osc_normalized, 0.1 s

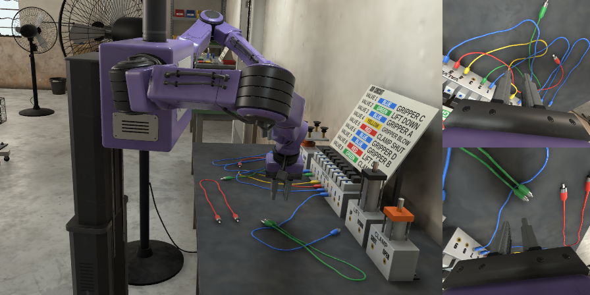R 406 -14 85, -1 30 -95, -100 -5 0, 23. L 378 309 164, 6 4 -100, -61 80 0, 23. Base. Camera 305 -1079 541, -6 95 -30, 100 8 5

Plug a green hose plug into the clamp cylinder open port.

[-0.035, -0.029, -0.015, -0.011, 0.001, 0.092, 0.51, 0.000, 0.000, 0.000, 0.000, 0.000, 0.000, 0.50, 0.000, 0.000, 0.000]
